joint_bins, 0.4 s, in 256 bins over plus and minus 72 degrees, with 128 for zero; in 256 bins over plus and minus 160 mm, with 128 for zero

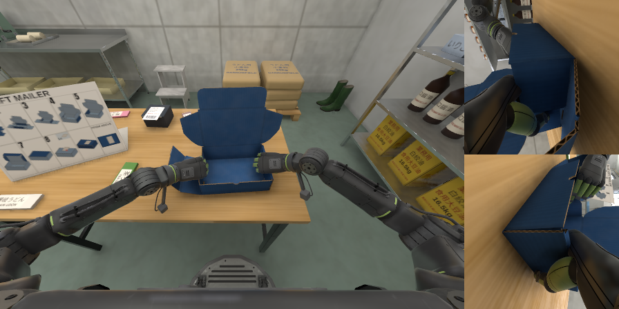R joints 35 49 -49 113 62 -49 -57, 480 -130 20, 59 1 -80, -3 100 -1, 7, tips 12 37 123, 21 58 124, 4 59 124, -13 59 121, -28 59 109. L joints 30 55 -54 121 41 -25 -48, 471 119 45, 81 -10 -57, 6 99 -9, 0, tips 15 -42 123, 17 -53 124, 7 -45 63, -10 -43 56, -22 -42 51. Torso joints 352. Base. Head 0 49. Camera 97 1 538, 66 0 -75, 0 -100 0

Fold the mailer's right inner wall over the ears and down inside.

129 129 128 126 135 129 122 0 128 128 128 128 128 128 128 128 128 128 128 128 128 128 128 130 129 129 131 130 125 129 0 126 150 141 122 102 149 128 128 128 128 128 128 128 128 128 128 128 128 128 128 128
